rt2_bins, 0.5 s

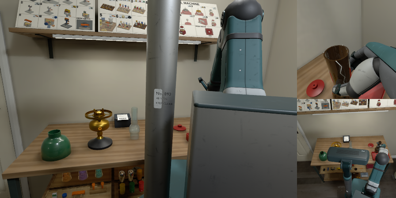R 656 32 254, 51 53 -68, 70 -71 -3, 37, tips 15 16 125, 21 68 125, 4 69 126. Camera -349 129 504, 95 21 -23, 22 -97 2

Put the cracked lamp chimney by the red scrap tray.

0 138 92 83 128 127 113 196 128 128 128 128 128 128 128 128 128
